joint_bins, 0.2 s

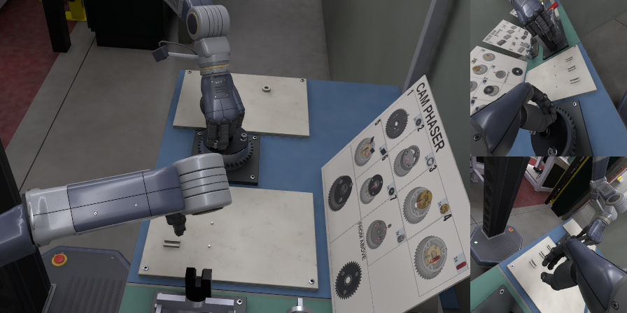R joints 67 67 -92 90 105 -87 -89, 387 -237 114, 1 0 -100, -34 94 0, 10, tips 15 35 125, 23 59 125, 6 60 125, -10 40 66, -21 39 60. L joints 42 57 -96 98 65 -53 -16, 427 21 72, 1 1 -100, -34 94 0, 0, tips 18 -40 124, 24 -49 124, 5 -56 125, -10 -41 58, -22 -41 52. Torso joints 706. Base. Camera 487 -793 802, -1 73 -69, 100 6 4

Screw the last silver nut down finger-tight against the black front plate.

128 128 128 128 128 128 128 28 128 128 128 128 128 128 128 128 128 128 128 128 128 128 128 110 138 139 97 192 106 28 0 127 128 128 128 128 128 128 129 127 128 128 128 128 128 128 128 128 128 128
